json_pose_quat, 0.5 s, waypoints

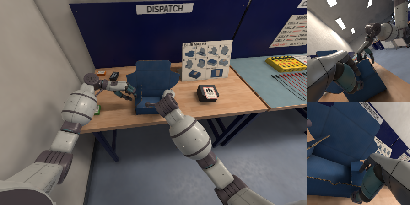R 630 -55 75, 25 -6 -97, 94 -23 26, 50, tips 21 10 153, 22 106 154, 9 54 93. L 648 172 107, 5 -57 -82, -8 82 -57, 8, tips 22 -37 153, 24 -78 155, 8 -54 93. Base. Camera 103 5 695, 65 3 -76, 5 -100 0
{"right": {"position": [0.630, -0.055, 0.075], "rotation": [0.102, 0.781, 0.610, 0.081], "gripper": 0.050, "thumb": [0.021, 0.010, 0.153], "index": [0.022, 0.106, 0.154], "middle": [0.009, 0.054, 0.093]}, "left": {"position": [0.648, 0.172, 0.107], "rotation": [0.012, -0.047, 0.953, -0.300], "gripper": 0.008, "thumb": [0.022, -0.037, 0.153], "index": [0.024, -0.078, 0.155], "middle": [0.008, -0.054, 0.093]}, "base": [0.000, 0.000, 0.000]}

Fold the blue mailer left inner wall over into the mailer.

{"right": {"position": [0.630, -0.062, 0.064], "rotation": [0.089, 0.786, 0.608, 0.069], "gripper": 0.046, "thumb": [0.021, 0.009, 0.153], "index": [0.021, 0.099, 0.154]}, "left": {"position": [0.650, 0.162, 0.075], "rotation": [0.017, -0.044, 0.938, -0.342], "gripper": 0.009, "thumb": [0.022, -0.038, 0.153], "index": [0.023, -0.080, 0.155], "middle": [0.008, -0.054, 0.094]}}
